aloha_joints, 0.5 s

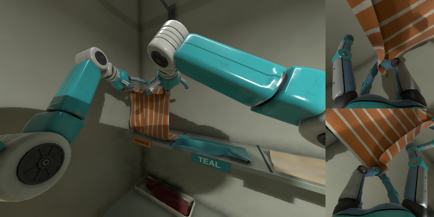R joints 72 5 -43 85 -3 -84 58, 609 56 1370, 95 10 -30, 30 3 95, 0, tips 0 -7 120, 75 0 122, 0 2 118, -75 0 121. L joints 53 3 18 93 10 -74 6, 689 240 1376, 93 -20 -31, -35 -24 -91, 0, tips 0 5 120, 76 0 122, 0 -3 119, -83 0 119. Torso joints 673. Base. Head 8 6. Camera 168 13 1331, 98 14 -11, 14 -99 0
[0.933, 0.044, 0.321, 1.629, 0.169, -1.288, 0.100, 0.00, 0.000, 0.005, 0.120, 0.076, 0.000, 0.122, 0.000, -0.003, 0.119, -0.083, 0.000, 0.119, 1.260, 0.080, -0.755, 1.479, -0.055, -1.473, 1.010, 0.00, 0.000, -0.007, 0.120, 0.075, 0.000, 0.122, 0.000, 0.002, 0.118, -0.075, 0.000, 0.121, 0.673, 0.000, 0.000, 0.000, 0.141, 0.106]

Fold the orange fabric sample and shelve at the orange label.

[0.904, 0.037, 0.318, 1.631, 0.173, -1.263, 0.091, 0.00, 0.000, -0.017, 0.102, 0.076, 0.000, 0.122, 0.000, 0.025, 0.092, -0.084, 0.000, 0.117, 1.237, 0.078, -0.768, 1.478, -0.072, -1.459, 1.020, 0.00, 0.000, 0.013, 0.104, 0.075, 0.000, 0.122, 0.000, -0.023, 0.094, -0.075, 0.000, 0.122, 0.673, 0.000, 0.000, 0.000, 0.138, 0.105]
